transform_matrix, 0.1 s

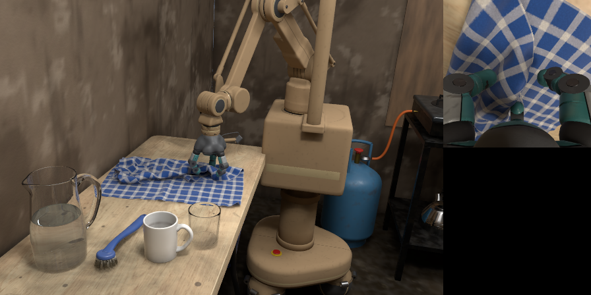R 297 478 45, 0 0 -100, -5 100 0, 62, tips 0 -42 119, 36 21 119, -36 21 119. Camera -14 1713 592, 20 -91 -35, -97 -23 4
matrix: -0.999 -0.051 0.000 0.297 -0.051 0.999 -0.004 0.478 0.000 -0.004 -1.000 0.045; gripper: 0.062; thumb: 0.000 -0.042 0.119; index: 0.036 0.021 0.119; middle: -0.036 0.021 0.119

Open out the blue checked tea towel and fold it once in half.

matrix: -0.999 -0.049 0.001 0.297 -0.049 0.999 -0.004 0.478 0.000 -0.004 -1.000 0.028; gripper: 0.064; index: 0.037 0.021 0.120; middle: -0.037 0.021 0.120
